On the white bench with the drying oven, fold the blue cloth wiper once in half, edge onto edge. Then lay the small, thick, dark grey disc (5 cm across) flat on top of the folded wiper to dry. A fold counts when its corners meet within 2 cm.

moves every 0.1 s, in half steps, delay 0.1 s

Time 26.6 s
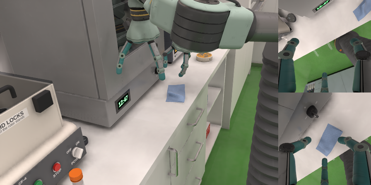C528 R531618518471596507592529476082t500451647i542524647m458524647e596524551 L498581439500600500547500588142t500582647i571459647m429459647e526534375

R496508495502502504500t500504500i496498500m504498500
R487518490501502506500t500505500
R474536481503502512500i496498500m504497500
R467546475504504514500t500506500i496498500m504497500
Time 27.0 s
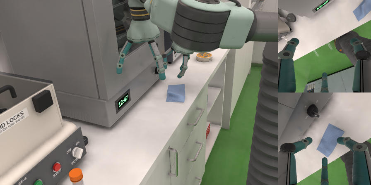C528 R530620517469595508592531475075t500455647i539523647m461523647e594525550 L498581439500600500547500588142t500582647i571459647m429459647e526534375

R462556468505504517500i496498500m504497500
R463560470504506518500t500507498i491495498m509495498
R473560477504504514500t500502499i498499500m502499500
R483556486502502510500
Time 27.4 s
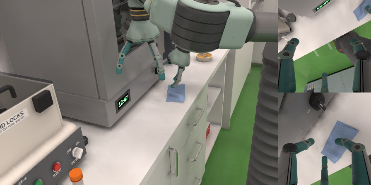C528 R522630512461591511588541474060t500461646i533519646m467519646e588534545 L498581438500600500547500588142t500582647i571459647m429459647e526534375

R495544493i502501501
R499534498
R503520501e500530504
R504512500e500528504
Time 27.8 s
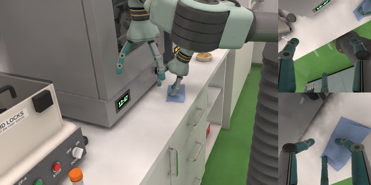C528 R520638511458590512586543474063t500461646i534520647m466520647e585541543 L498581439500600500547500588142t500582647i571459647m429459647e526534375

R503506501e503520507
R503504501
R503506501
R504506500
